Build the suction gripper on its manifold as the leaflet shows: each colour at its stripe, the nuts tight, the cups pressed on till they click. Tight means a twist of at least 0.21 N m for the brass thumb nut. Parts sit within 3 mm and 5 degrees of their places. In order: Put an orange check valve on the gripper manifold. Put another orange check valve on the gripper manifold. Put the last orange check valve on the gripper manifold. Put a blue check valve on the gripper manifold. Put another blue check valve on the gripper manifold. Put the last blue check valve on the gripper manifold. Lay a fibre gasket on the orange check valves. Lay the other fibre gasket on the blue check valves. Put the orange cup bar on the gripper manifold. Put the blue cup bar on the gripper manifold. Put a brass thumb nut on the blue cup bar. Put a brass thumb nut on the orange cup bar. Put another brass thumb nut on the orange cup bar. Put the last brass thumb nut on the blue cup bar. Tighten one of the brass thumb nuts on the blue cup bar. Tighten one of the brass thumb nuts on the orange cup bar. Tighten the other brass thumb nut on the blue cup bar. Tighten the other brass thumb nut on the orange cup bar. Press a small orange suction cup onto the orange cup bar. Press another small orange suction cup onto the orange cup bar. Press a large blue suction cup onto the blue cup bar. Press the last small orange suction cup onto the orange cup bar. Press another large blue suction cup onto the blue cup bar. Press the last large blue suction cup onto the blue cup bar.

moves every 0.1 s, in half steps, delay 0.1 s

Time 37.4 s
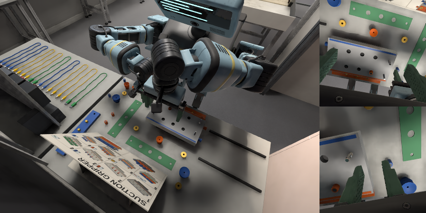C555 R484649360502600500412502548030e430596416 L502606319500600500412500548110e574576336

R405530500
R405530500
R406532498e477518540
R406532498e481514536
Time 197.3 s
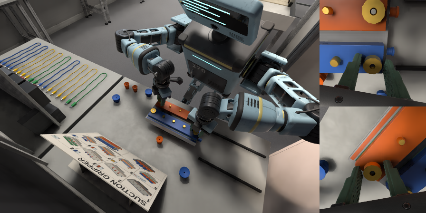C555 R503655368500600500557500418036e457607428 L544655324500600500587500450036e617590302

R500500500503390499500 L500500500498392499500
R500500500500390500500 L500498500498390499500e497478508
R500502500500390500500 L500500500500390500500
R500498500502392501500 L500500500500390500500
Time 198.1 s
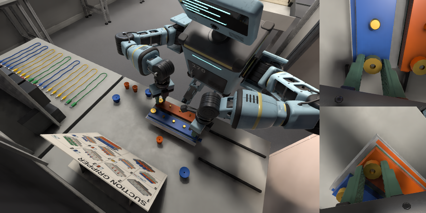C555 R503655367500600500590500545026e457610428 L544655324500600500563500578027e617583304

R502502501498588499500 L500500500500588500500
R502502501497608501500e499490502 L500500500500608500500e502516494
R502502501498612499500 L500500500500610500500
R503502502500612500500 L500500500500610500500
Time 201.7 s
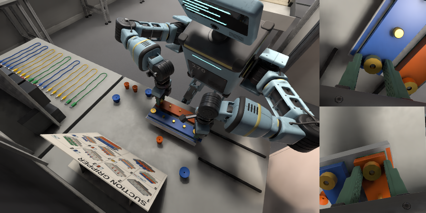C555 R503655368500600500547500588036e458594430 L544656324500600500506500600036e617603299

R500500500500392500500e497512501 L502500501501390498500e500490500
R500500500502390501500 L502500501501390498500
R500500500503390499500 L500500500500390500500
R500500500503392499500e497514498 L500500500500392500500e501490503
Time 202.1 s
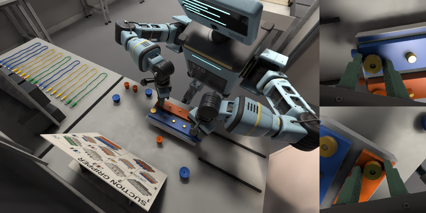C555 R503655368500600500467500595036e458597430 L544656324500600500431500572036e617601299

R500500500502392501500 L500500500500392500500
R500500500502390501500 L500500500500390500500e503486502
R500502500503390499500 L500500500500390500500
R500500500503390499500e498508499 L500500500498392499500
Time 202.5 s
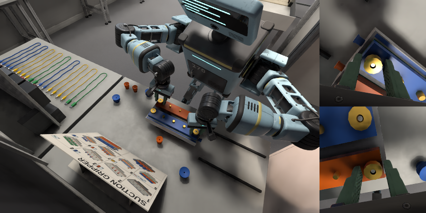C555 R503655368500600500408500540036e457600429 L544656324500600500400500498036e618599300

R500500500503390499500 L500500500498392499500
R501500498500392500500 L500500500500390500500e501488503
R501500498500392500500 L500500500500390500500
R500500500502390501500e497510501 L500500500500390500500
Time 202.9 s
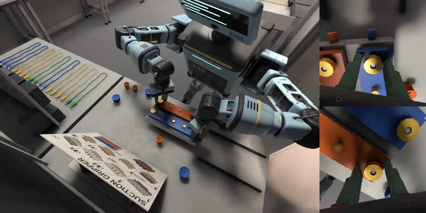C555 R503655367500600500413500450036e457603429 L544656324500600500442500418036e617596300

R500500500502390501500 L500500500500392500500e499484504
R500500500503390499500 L500500500500392500500
R500498500503390499500 L498498499498390499500
R500502500502392501500e498508499 L500502500498390499500e498488503
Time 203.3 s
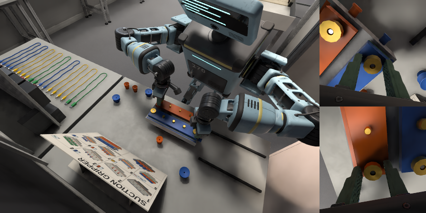C555 R503655367500600500469500405036e457605429 L544655324500600500511500401036e618593301

R500500500500392500500 L500500500500390500500
R502500501500390500500 L501498503500392500500e501480506
R500500500502390501500 L500500500500392500500
R500500500502392501500 L500500500498392499500
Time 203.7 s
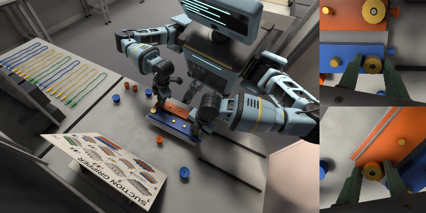C555 R503655368500600500549500413036e456607428 L544656324500600500581500441036e617590302

R501500498503392499500e502504497 L500502500500390500500
R500500500503390499500 L500500500500390500500
R500500500502390501500 L500498500500390500500
R500502500500390500500 L500500500500390500500e496482509
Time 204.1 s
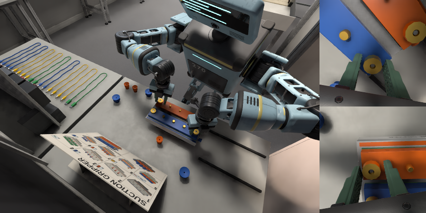C555 R503655367500600500597500477036e457608428 L544656324500600500598500520036e617587303

R500498500500398500480e501502498 L500500500500398500481
R499500502502436501500 L500500500500438500500
R500498500500484500500 L500498500500486500500
R503500499501542498500 L500500500500542500500
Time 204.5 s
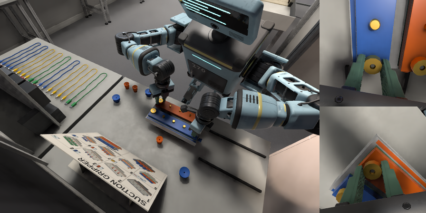C555 R503655368499600500589501545027e457610428 L544656324499600500563500578025e617583304

R503500499498588499500 L500500500500588500500
R503500499498610499500e499492502 L500500500500608500500
R503500499498614499500 L500500500500610500500
R503500499498612499500 L500500500500610500500e501514496
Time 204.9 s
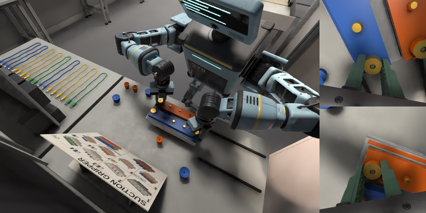C555 R503655368500600500600500493027e457609428 L544656324500600500594500534025e617587303

R504500501497612501500e502486501 L500500500500610500500
R504500501497612501500 L500500500500610500500
R504500501498612499500 L500500500500610500500
R504500501498612499500e500492500 L500500500500610500500
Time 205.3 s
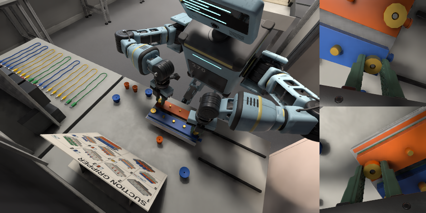C555 R503655368499600500553501415026e457607428 L544656324500600500583500444025e617591302

R504500501498612499500 L500500500500610500500
R504502501496612499500 L500500500500610500500e499512497
R506502499496612499500e502486501 L500500500500610500500
R504500498497612498500 L500500500500610500500
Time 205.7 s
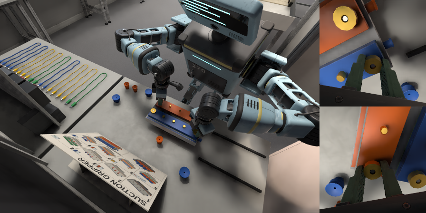C555 R503655368499600501483500401026e457605428 L544656324500600500525500403025e618593301

R504500498497612498500 L500500500500610500500
R504500498496612499500e501490503 L500500500500610500500e499512497
R504500498497612501500 L500500500500610500500
R504500498497612501500 L500500500500610500500e498506499
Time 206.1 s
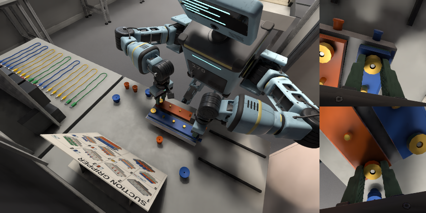C555 R503655368500600501411500455026e457603429 L544656324500600500436500423025e618597300

R503500499497612501500 L500498500500610500500
R501500498496614502500e502482504 L500498500500610500500
R501500498496614502500 L500498500500610500500
R501500498496612502500 L500500500501612498500e499510497
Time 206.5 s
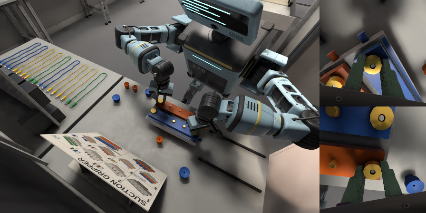C555 R503655368501600501404500526026e457601429 L544656324500600500401500484025e617599300

R501500498497610501500 L502500501501614498500
R501500498498610499500 L502500501500616500500e500504500
R500500500497612501500e504484501 L502500501500616500500
R502502501497614501500 L500500500500614500500
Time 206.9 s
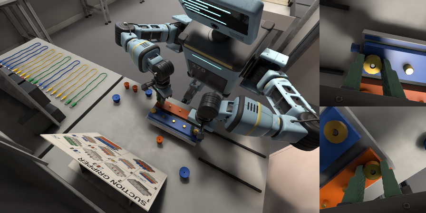C555 R503655368500600500463500593025e458597430 L544656324500600500429500570026e617601299

R500502500500608500500 L498500499500604500500
R498500499500570500500 L500500500501566498500
L500500500501526498500
R500500500500506500500
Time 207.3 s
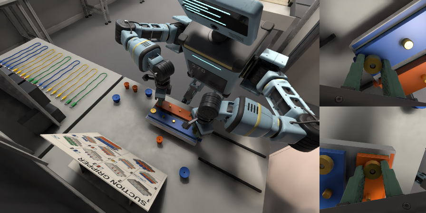C555 R503655367500600500523500597026e458595429 L544656324500600500480500598027e617603299

hold
R500500500500506500500 L500500500500506500500
R500500500500526500500 L500500500500526500500
R500500500498546499500e503486502 L500500500500546500500
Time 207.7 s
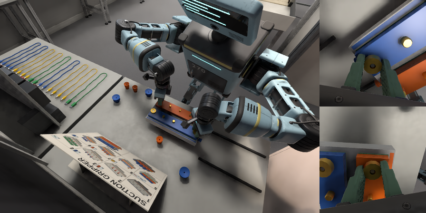C555 R503655368500600500528500596026e458595429 L544656324500600500485500599027e617603299

R500500500498550499500 L500500500500550500500
R499500502500544500500 L500500500500542500500
R499500502500530500500 L500500500500528500500
hold
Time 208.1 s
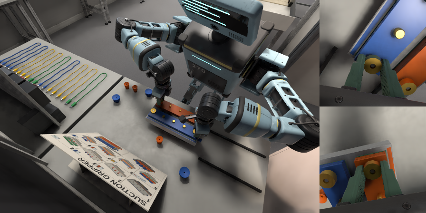C555 R503655367500600500556500583026e459593430 L544656324500600500516500599026e617604299

hold
R499500502500504500515 L502500501500504500514
R499500502500504500511 L502500501500504500511
hold
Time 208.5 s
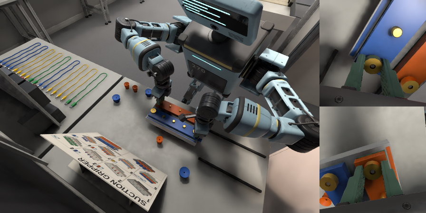C555 R503655368500600500558500582035e459593430 L544656324500600500518500598030e617604299

hold
R500498500 L498498499
R496484502 L497482498e499486502
R490470508 L488466500
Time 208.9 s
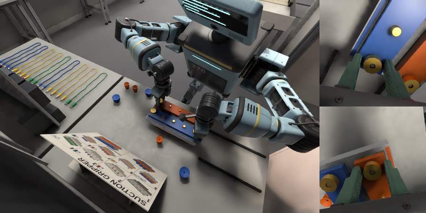C555 R503655368500600500559500581037e458593430 L544655324500600500520500598037e617604299

R470474528500496500500 L463462498499490502500
R448490547502494501500 L437468497500480500511
R432504556500494500500 L417482496500476500500
R427516560500494500511 L408500495500472500500
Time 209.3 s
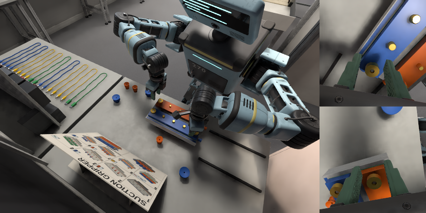C555 R493651377500600500556500583037e454593443 L531647323500600500508500600048e605599302

R429520561500492500500 L407514492500470500500e419500526
R432520561500492500500 L409522493500470500500e418504530
R429520561501494498500 L413534494499470502500e423510531
R427518560503494499500 L421546494499470502500e429520532
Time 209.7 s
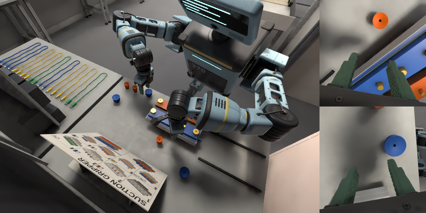C555 R477656390500600499552500586048e449599462 L511652322500600501485499599048e587601308

R429518561502494501500 L441550495499474502500
R430520559500494500500 L466548497499480502500
R432520561500492500500 L485538497499488502500
R431518558500492500500 L494524498499492502500
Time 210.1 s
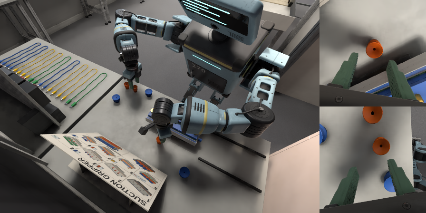C555 R463659402501600500548500588048e449603476 L503661321500600500470500595048e580605312

R441516550e512512558 L498512499
R453512539502496501500 L500504500
R469506525
R483504515
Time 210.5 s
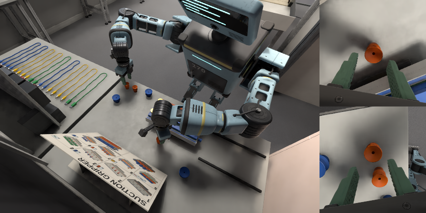C555 R451663413500600500544500590048e452607490 L502663321500600500468500595048e579606312

R491502506
hold
R500500500
hold
R500504500 L500504500
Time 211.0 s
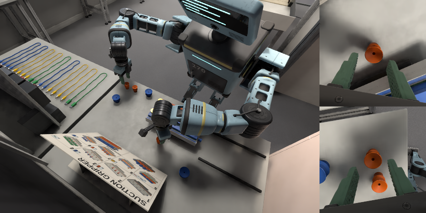C555 R450663414500600500544500590048e452607491 L502663321499600500468500595048e579606312

R499520502 L499520502
R499540502 L497540501
R499552502 L496552502
R502552501 L499552502
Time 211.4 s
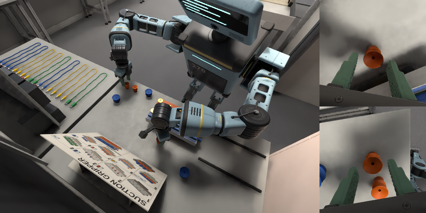C555 R450669414500600501544500590048e452609491 L502669321500600500468500595048e579609312

R502538501 L500538500
R500522500 L500522500
hold
R500502500
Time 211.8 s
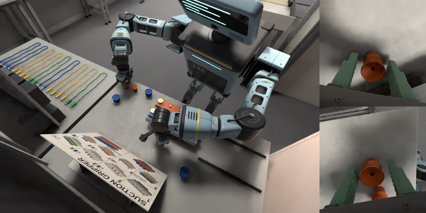C555 R450676414500600501544500590048e451611491 L502676321500600500468500595048e578613312

R500500500498498499475 L500500500500500500475
hold
R500500500500500500500
hold
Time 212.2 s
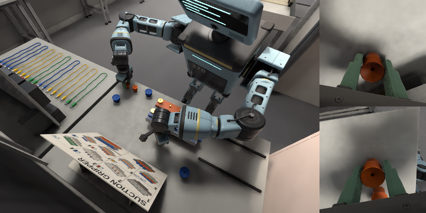C555 R450676414500600500544500590032e452612491 L502676321500600500468500595032e578613312

hold
hold
L502482501
L502460501
L507436504
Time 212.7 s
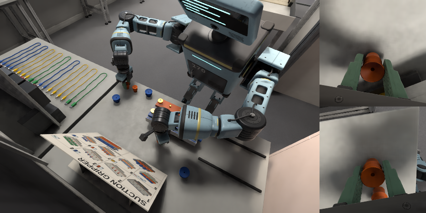C555 R450676414500600500544500590032e452612491 L502674322499600500468500595032e578613312

L515422510501498498500
L528418519501494498500
L542422527500492500500
Re500502500 L552430537500492500500e543452485
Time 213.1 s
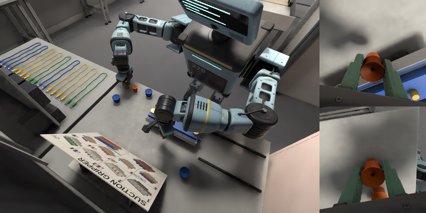C555 R450676414500600500543500590032e452611491 L506657325500600500465500594032e582605311

L563440543501492498500
L569452548501490498500
L573462550501490498500
L576468552501490498500
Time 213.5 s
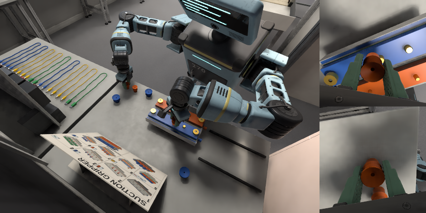C555 R450676414500600500544500590032e452612491 L523644336499600500458500591032e594595306

L574472551500492500500e547476490
Re500492500 L564482544500492500500e539476495
L551494536501494498500
L533506522501496498500
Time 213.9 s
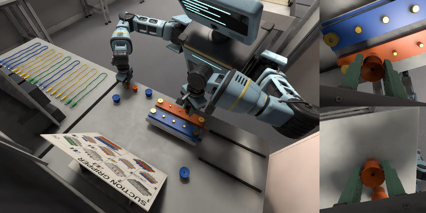C555 R450676414500600500544500590032e452611491 L536640344499600499453500589032e602591305

L517512511
hold
hold
hold
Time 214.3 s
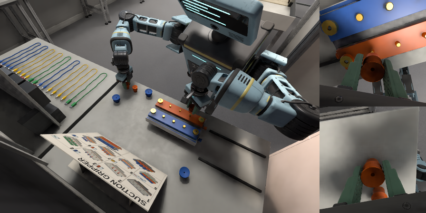C555 R450676414500600500544500590032e452611491 L539641346500600500452500588032e604591304

hold
L505520503
L508536505
L507536504
L502526501
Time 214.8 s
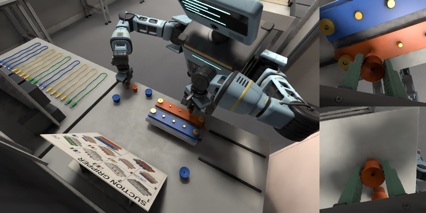C555 R450676414500600500543500590032e452611491 L540645347500600500453500588032e604593304

L500522500
L500518500
L500516500
L500518500
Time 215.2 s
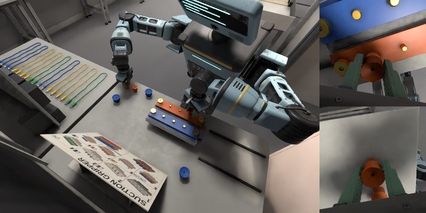C555 R450676414500600500543500590032e452611491 L540651347500600500453500588032e604596303

L500518500
L500514500
hold
hold
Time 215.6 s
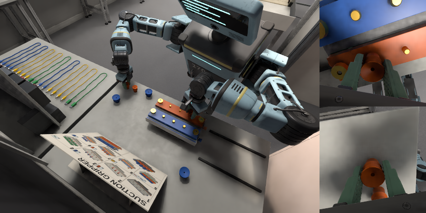C555 R450676414500600500543500590032e452611491 L540653347500600500453500588032e604597303

L502504501
L502500501
L502498501
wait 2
L502498501501500498515
L502498501501500498512
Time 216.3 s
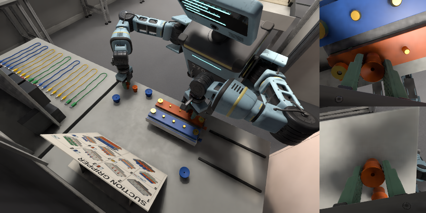C555 R450676414500600500544500590032e452611491 L540653347500600500452500588032e604597303

R500500500 L500498500500500500500
hold
R501490498 L500488500
R501470498 L500470500e504476505
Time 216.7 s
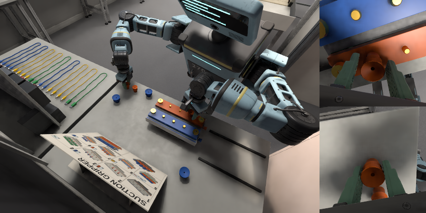C555 R450676414500600500543500590032e452611491 L540653347500600500452500588044e604597303

R514448490500496500500 L501448491500498500500
R531434475500488500500 L504432476500492500500
R549434458502478501500 L506454451500484500516
R564442446502468501500 L506506425500476500500
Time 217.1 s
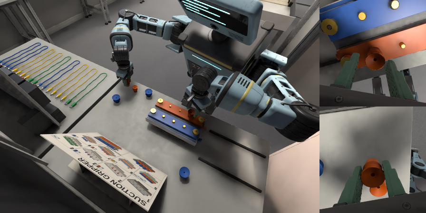C555 R453666412500600500540500592032e451608489 L540642345500600500450500587044e606592303

R574452438500464500500e491464430 L501542410501472498500
R578460436500464500500 L493546405500470500500
R578466436500464500500 L485536402500470500500
R579472434501462498500 L479530400500472500500e508516495
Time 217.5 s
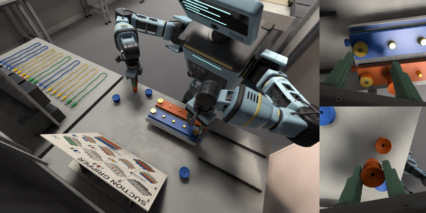C555 R471654397499600500511500599032e449599468 L540648324500600500432500573060e614598300

R580476433501462498500 L475528400498472499500
R581478431500464500500e516472406 L473526399497470501500
R580480433498464499500e525470407 L475526400499470502500
R580478433500462500500 L475526400499472502500
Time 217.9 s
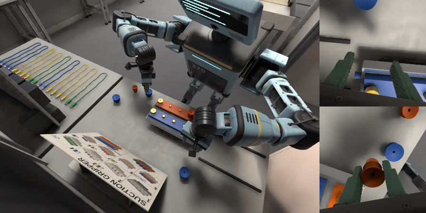C555 R486649384500600501487499599032e451595452 L535653304501600500419500558060e612600300

R581478431500462500500 L477530411497474501500
R581480431500464500500 L482534433498478499500
R574482438498468499500 L487532458500484500500
R561484451498472499500 L493526481499490502500
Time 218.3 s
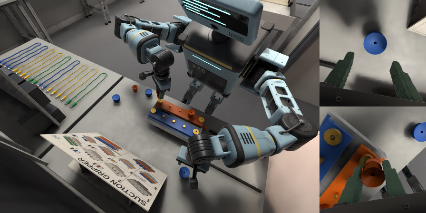C555 R504644368500600501459499591032e459590430 L530660285501600501409500541060e606605301

R543488464500480500500e531490456 L496516495
R527492477500488500500e521488475
R515496488498494499500e510496488
hold
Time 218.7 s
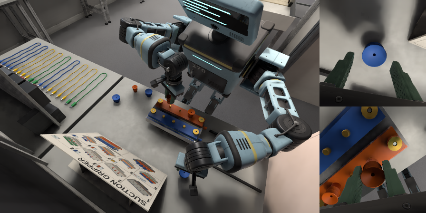C555 R515641360500600500444500583032e467588419 L529664283500600500407500537060e605607301

L500500500
R498500499500500500500
R500500500
R502508501502500501500
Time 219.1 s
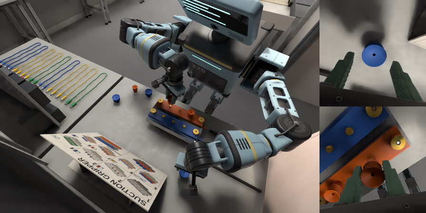C555 R515641359500600500444500583032e467589419 L529664283500600500407500537060e605607301

R506522506503500502500
R507532507503500502500
R503530502
R500524500
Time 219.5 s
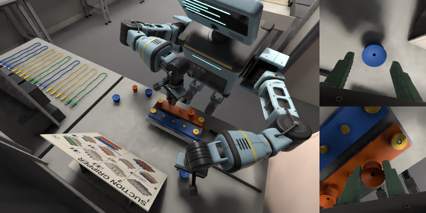C555 R516647360499600502444498583032e467591418 L529664283500600500407500537060e605607301

R500518500
R500518500
R500518500
R500518500
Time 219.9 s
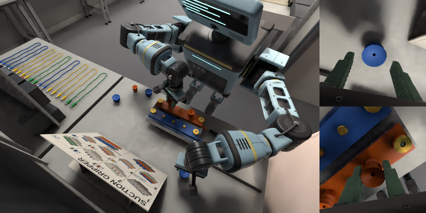C555 R516651360499600502444498583032e466593417 L529664283500600500407500537060e605607301

R500516500
R500510500
hold
hold
R500502500
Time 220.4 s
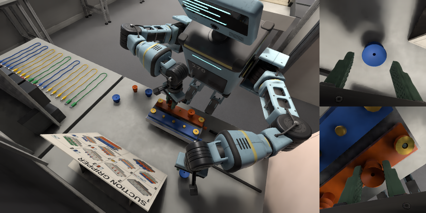C555 R516652360499600502444498583032e466594417 L529664283500600500407500537060e605607301

R500498500
R500496500
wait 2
R500496500500500500514
R500496500500500500512
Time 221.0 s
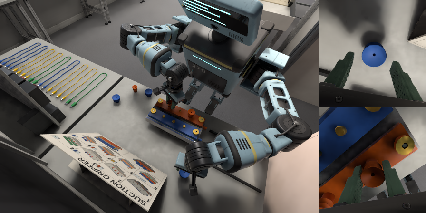C555 R516652360499600502444498583032e466594417 L529664283500600500407500537060e605607301

hold
hold
R499490502
R497470501
